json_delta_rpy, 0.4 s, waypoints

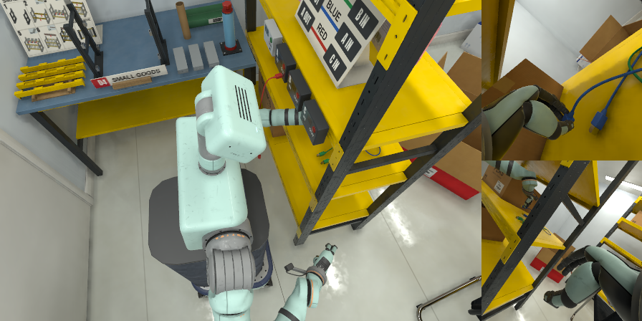R 360 -178 806, 25 38 -89, 78 46 42, 40, tips 13 13 104, 18 65 105, 3 66 106. L 573 404 816, 19 24 -95, -70 -65 -30, 9, tips 14 -30 103, 17 -52 105, 4 -52 105. Base. Camera 86 -351 1829, 4 50 -86, 99 -15 -5

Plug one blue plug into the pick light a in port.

{"right": {"position": {"x": 0.0, "y": 0.1, "z": 0.0}, "thumb": {"thumb_x": 0.1, "thumb_y": 0.3, "thumb_z": 0.0}, "index": {"index_x": 0.0, "index_y": 0.2, "index_z": 0.0}, "middle": {"middle_x": 0.0, "middle_y": -0.6, "middle_z": -0.1}}, "left": {"position": {"x": -8.8, "y": 29.5, "z": 6.8}, "rotation": {"roll": 6.2, "pitch": -5.5, "yaw": 1.8}, "grip": 0.00, "thumb": {"thumb_x": 1.0, "thumb_y": -10.0, "thumb_z": -3.0}, "index": {"index_x": 0.0, "index_y": 7.0, "index_z": -2.0}, "middle": {"middle_x": 0.0, "middle_y": 3.0, "middle_z": -1.0}}, "base": {"forward": 0.2, "left": -0.1, "turn_left": 0.0}}
